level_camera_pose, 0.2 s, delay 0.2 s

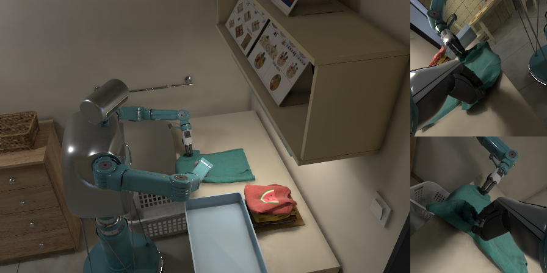R -74 1342 1438, -1 99 11, -14 -11 98, 2, tips 16 41 122, 20 57 125, 4 58 124. L -140 1364 1662, 3 99 -10, -28 11 96, 1, tips 16 -41 122, 20 -57 124, 4 -57 124. Base. Camera 1378, -2 60 80, 100 3 0
R481835610499599511486489598002t500500500i500500500m500500500 L465841666503599490472511596001t500500500i500500500m500500500 B500500500

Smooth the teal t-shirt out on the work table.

R482838608499600509486490599000t501511496i500491497m500498499 L465841666503599490472511596000t501491496i500508497m500503499
